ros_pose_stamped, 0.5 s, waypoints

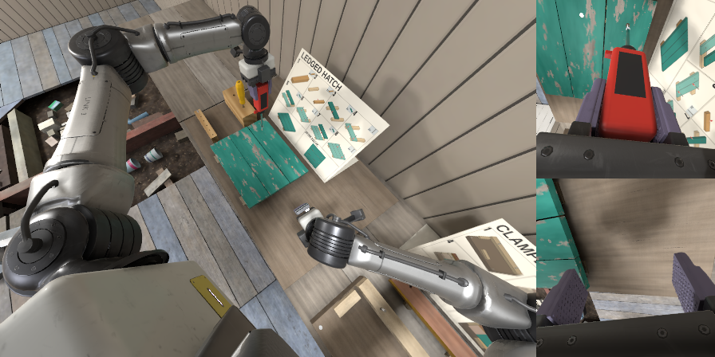R 338 -5 192, 25 19 -95, -24 -94 -25, 94. L 561 385 269, -4 -14 -99, 96 -27 0, 42. Base. Head 41 68. Camera 204 38 713, 29 25 -93, 66 -75 0
right_pose: {position: {x: 0.3379, y: -0.0047, z: 0.1919}, orientation: {x: -0.978, y: 0.135, z: -0.112, w: 0.114}}
right_gripper: {position: 0.0937}
left_pose: {position: {x: 0.5610, y: 0.3847, z: 0.2693}, orientation: {x: 0.793, y: 0.605, z: -0.058, w: 0.043}}
left_gripper: {position: 0.0418}
base: {forward: 0.0000, left: 0.0000, turn_left: 0.000}
head: {pan: 0.719, tilt: 1.183}

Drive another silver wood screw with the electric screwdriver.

right_pose: {position: {x: 0.3378, y: -0.0048, z: 0.1923}, orientation: {x: -0.978, y: 0.135, z: -0.112, w: 0.114}}
left_pose: {position: {x: 0.5595, y: 0.3838, z: 0.2582}, orientation: {x: 0.793, y: 0.605, z: -0.054, w: 0.044}}
left_gripper: {position: 0.0310}
base: {forward: 0.0000, left: -0.0001, turn_left: 0.000}
head: {pan: 0.713, tilt: 1.184}
